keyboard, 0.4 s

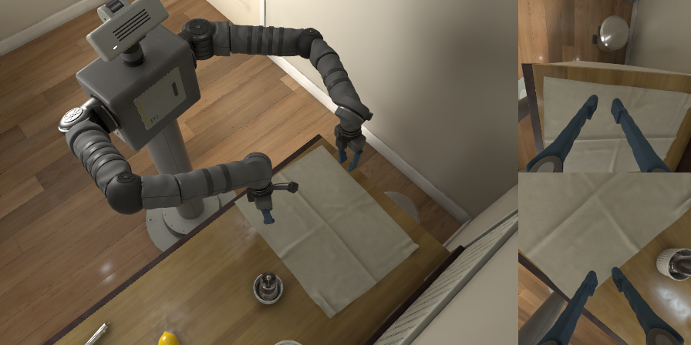R 14 1215 494, 13 99 -11, 12 -12 -99, 30. L 287 1221 684, 11 99 -12, 58 -17 -80, 28. Camera 1315, -1 88 47, 100 1 0

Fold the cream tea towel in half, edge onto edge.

R> a52 f15 w51 i2 q15 j4 L> a45 f12 w60 i4 j3
